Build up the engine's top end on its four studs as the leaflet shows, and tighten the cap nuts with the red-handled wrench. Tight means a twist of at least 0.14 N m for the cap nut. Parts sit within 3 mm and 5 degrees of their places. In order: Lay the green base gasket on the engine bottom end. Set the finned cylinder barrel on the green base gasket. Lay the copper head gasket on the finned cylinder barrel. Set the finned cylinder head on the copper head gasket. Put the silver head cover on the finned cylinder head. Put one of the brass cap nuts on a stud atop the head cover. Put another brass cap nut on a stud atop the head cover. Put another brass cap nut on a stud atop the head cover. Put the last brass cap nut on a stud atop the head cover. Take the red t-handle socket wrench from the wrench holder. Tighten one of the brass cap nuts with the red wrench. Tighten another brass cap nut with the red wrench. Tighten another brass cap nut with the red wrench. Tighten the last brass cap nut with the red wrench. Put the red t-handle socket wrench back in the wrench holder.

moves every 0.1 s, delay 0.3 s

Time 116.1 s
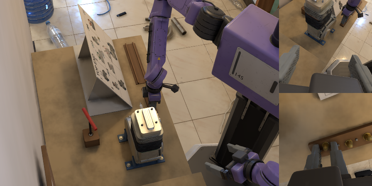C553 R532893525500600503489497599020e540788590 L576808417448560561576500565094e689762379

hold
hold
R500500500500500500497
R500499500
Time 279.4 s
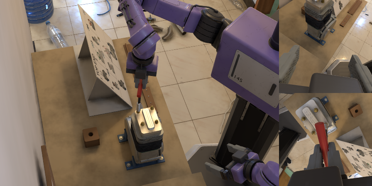C553 R513787471498600501401498510013e506759550 L576808417448560561576500565094e690765379

R501500501500440500500
R501500501500437500500
R501499501500436500500
R501499500500435500500
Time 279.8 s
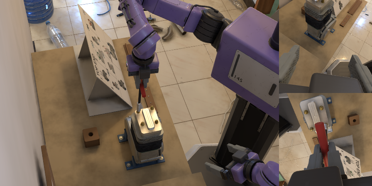C553 R513787471498600500407498463013e506758550 L576808417448560561576500565094e690765379

R500499500500435500500
R499499500500436500500
R499499500500436500500
R499499500500435500500
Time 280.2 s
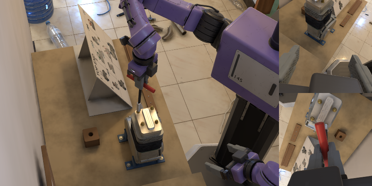C553 R514787470498600499457498410013e507756551 L576808417448560561576500565094e690765379

R499499500500435500500
R500500500500435500500e501500501
R500499500500435500500
R500499501500435500500
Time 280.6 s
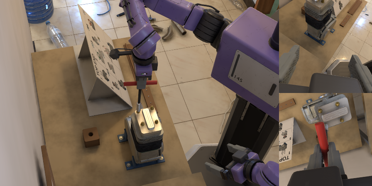C553 R514787470500600498531498405013e507754551 L576808417448560561576500565094e690765379

R500499501500436499500
R500499500500436499500
R500499500500435499500
R500499500500435500500
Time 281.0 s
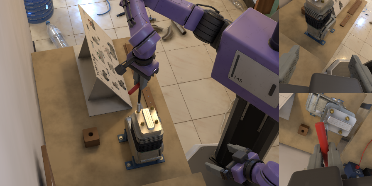C553 R515787470501600498588498452013e508754552 L576808417448560561576500565094e690765379

R499499500500435500500
R499499499500435500500
R500499499500435500500
R500500499500435500500
